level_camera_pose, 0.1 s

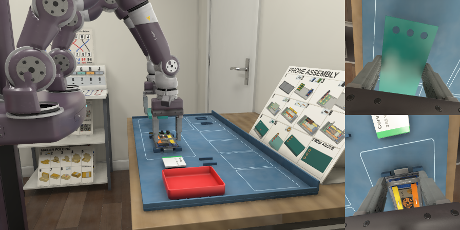R -18 267 854, 0 100 0, -99 0 -17, 61. L -70 247 1160, 0 100 0, 99 0 17, 75. Base. Camera 324, 0 22 97, 100 1 0
R496567464500600500401500483061 L482562540500600500599500517075 B500500500

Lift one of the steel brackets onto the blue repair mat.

R496567458500600500401500483051 L482562540500600500599500517065
